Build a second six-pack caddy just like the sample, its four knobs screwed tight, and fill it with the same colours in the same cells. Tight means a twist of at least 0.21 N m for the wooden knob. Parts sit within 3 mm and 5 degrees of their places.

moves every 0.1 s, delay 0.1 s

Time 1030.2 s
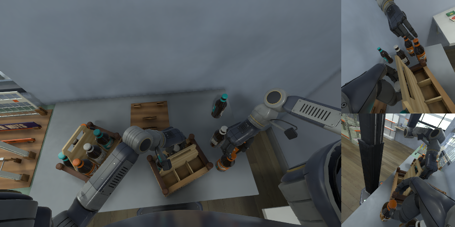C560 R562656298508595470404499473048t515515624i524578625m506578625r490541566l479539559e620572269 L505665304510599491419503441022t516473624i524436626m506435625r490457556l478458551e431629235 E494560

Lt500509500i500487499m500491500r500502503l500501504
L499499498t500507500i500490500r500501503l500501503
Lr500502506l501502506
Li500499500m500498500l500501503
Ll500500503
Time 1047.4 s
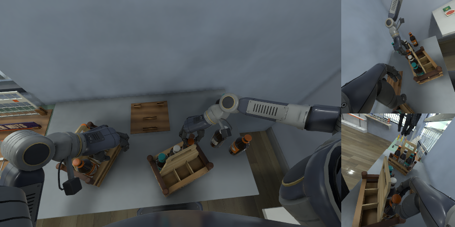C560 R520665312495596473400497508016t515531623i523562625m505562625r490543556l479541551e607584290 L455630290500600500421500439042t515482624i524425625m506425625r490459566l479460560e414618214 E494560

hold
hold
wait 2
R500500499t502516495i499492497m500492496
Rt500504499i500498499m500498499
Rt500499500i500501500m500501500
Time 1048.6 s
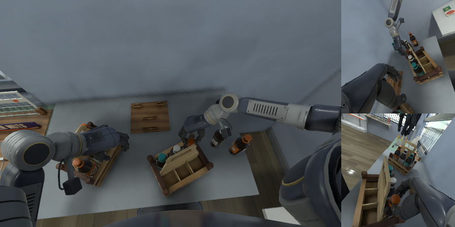C560 R520664312495596473400497508031t514523624i523569625m505569625r490542557l479541552e607583290 L455630290500600500421500439042t515482624i524425625m506425625r490459566l479460560e414618214 E494560

Rt500496500r500498507l500499505
Ri501502500r500499505l500499504
Rr500500503l500499504
Rr500500502
hold
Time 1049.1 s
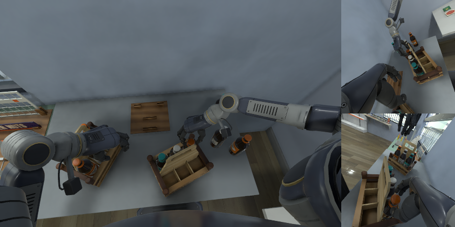C560 R520664312495596473400497508040t515519624i524574625m506574625r490540565l479539559e607583290 L455630290500600500421500439042t515482624i524425625m506425625r490459566l479460560e414618214 E494560

hold
R500489500t500498500i500502500m500502500
R500478501
R500474503
R501476505501500500500e504484503
R505479508506501499500
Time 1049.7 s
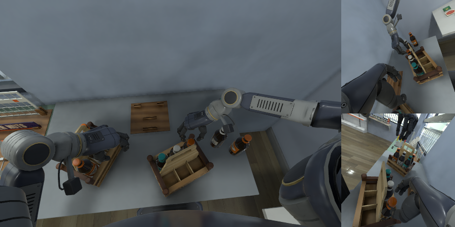C560 R520657313495596473400497508043t514517624i524576625m506576625r490540566l479539559e609580290 L455630290500600500421500439042t515482624i524425625m506425625r490459566l479460560e414618214 E494560

R508480511511502498500
R512481514513503498500
R514482515513504498500
R515482517514504497500
R515482519516504497500e509476491
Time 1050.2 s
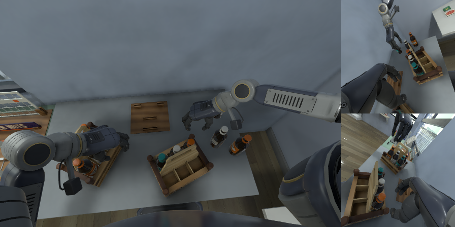C560 R526646322498600494401499513044t514517624i524576625m506576625r490540566l479539559e615567286 L455630290500600500421500439042t515482624i524425625m506425625r490459566l479460560e414618214 E494560

R516486521516504497500
R519491523516504497500
R522497526516505496500
R524503528516505496500e504495492
R525506527515505496500
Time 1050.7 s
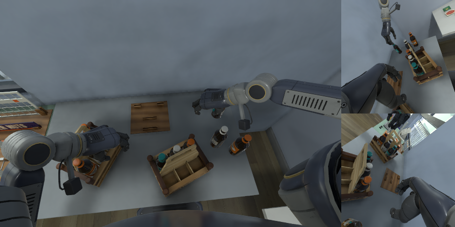C560 R537641337506597524402501521044t514517624i524576625m506576625r490540566l479539559e619560281 L455630290500600500421500439042t515482624i524425625m506425625r490459566l479460560e414619214 E494560

R525507526515505496500
R524508526515505496500
R523508526515504496500
R523508525514504496500
R522508523513504496500
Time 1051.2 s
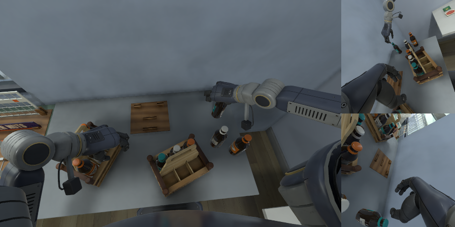C560 R550644351515587546404501529044t514517624i524576625m506576625r490540566l479539559e620566275 L455630290500600500421500439042t515482624i524425625m506425625r490459566l479460560e414618214 E494560

R520509521512504496500
R518511520510503497500
R515513517508503498500
R513514515506502498500
R512515514505502498500
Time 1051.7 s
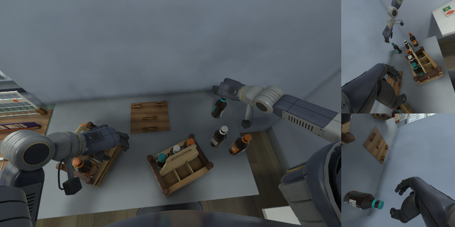C560 R561650364523575561406500535044t514517624i524576625m506576625r490540566l479539559e618581269 L455630290500600500421500439042t515482624i524425625m506425625r490459566l479460560e414618215 E494560

R511515512505502498500
R507509507
hold
hold
hold
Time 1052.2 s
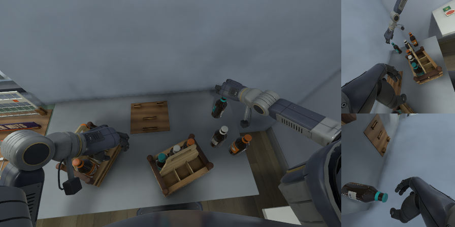C560 R566656369527571565407500538044t514517624i524576625m506576625r490540566l479539559e616586269 L455630290500600500421500439042t515482624i524425625m506425625r490459566l479460560e414618214 E494560

hold
hold
Re498507496
Re495514491
Re493518489
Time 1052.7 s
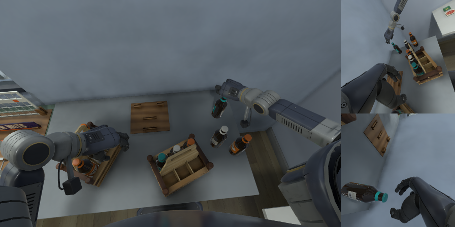C560 R566656369527571565407500538044t514517624i524576625m506576625r490540566l479539559e615589267 L455630290500600500421500439042t515482624i524425625m506425625r490459566l479460560e414618214 E494560

Re490522487
Re487526485
Re483529484
Re478531484
Re474532485
